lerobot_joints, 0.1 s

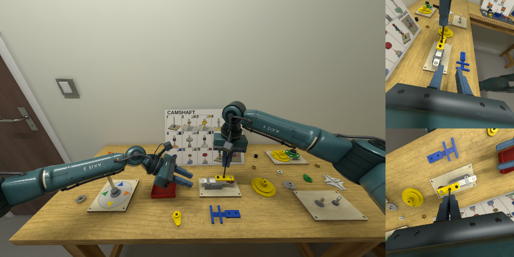R joints 87 31 -79 89 -92 100 -115, 500 -135 964, 0 0 -100, 14 99 0, 4. L joints 74 43 -86 101 -58 41 -55, 457 8 925, 0 -85 -53, -100 0 0, 30. Torso joints 356. Base. Camera 121 -1 1313, 89 -1 -46, -1 -100 0
{"right_j1.pos": 87.5, "right_j2.pos": 31.5, "right_j3.pos": -78.9, "right_j4.pos": 89.4, "right_j5.pos": -92.3, "right_j6.pos": 99.5, "right_j7.pos": -114.6, "right_grip.pos": 4, "left_j1.pos": 74.0, "left_j2.pos": 43.1, "left_j3.pos": -86.3, "left_j4.pos": 100.5, "left_j5.pos": -58.5, "left_j6.pos": 40.6, "left_j7.pos": -55.3, "left_grip.pos": 27, "t1.pos": 355.8, "forward.pos": 0.0, "left.pos": 0.0, "turn_left.pos": 0.0}

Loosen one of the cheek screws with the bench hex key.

{"right_j1.pos": 87.2, "right_j2.pos": 31.5, "right_j3.pos": -79.1, "right_j4.pos": 89.5, "right_j5.pos": -92.5, "right_j6.pos": 99.2, "right_j7.pos": -114.6, "right_grip.pos": 0, "left_j1.pos": 74.0, "left_j2.pos": 43.1, "left_j3.pos": -86.3, "left_j4.pos": 100.5, "left_j5.pos": -58.5, "left_j6.pos": 40.6, "left_j7.pos": -55.3, "left_grip.pos": 27, "t1.pos": 355.8, "forward.pos": -0.2, "left.pos": 0.0, "turn_left.pos": 0.0}
